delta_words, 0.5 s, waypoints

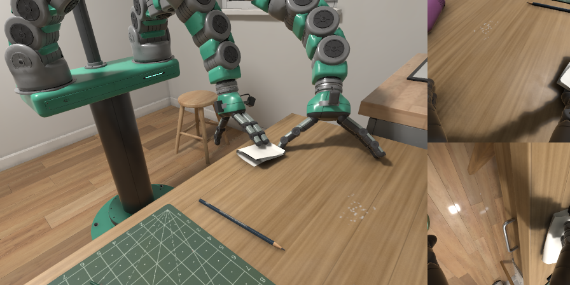R 45 371 602, 14 90 -41, 54 -42 -73, 126, tips 0 -102 125, 12 103 129, -12 103 128. L 236 335 483, -14 77 -63, -96 7 29, 126, tips 0 103 125, 12 -102 129, -12 -102 129. Camera 1099, -3 51 86, 100 6 0

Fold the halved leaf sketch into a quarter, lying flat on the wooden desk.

R left 7 down 20 near 5 tipnear 1 ccw 5 tipleft 1t500500500i500499500m500499501 L right 1 down 3 near 1 tipright 1t500498502i500500500m500500500
